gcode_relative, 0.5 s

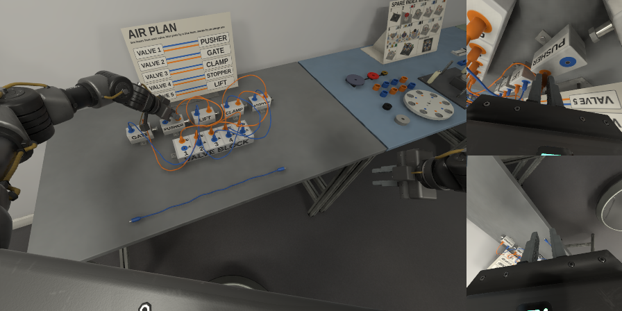R 470 -344 171, 42 28 -86, -89 -6 -45, 22. L 725 332 75, 50 -30 -81, 51 86 1, 11. Base. Camera 122 10 673, 59 8 -81, 14 -99 0

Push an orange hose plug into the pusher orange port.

T2 G91 G1 X0.2 Y0.0 Z-12.4 A0.0 B0.0 C0.0 S0.5
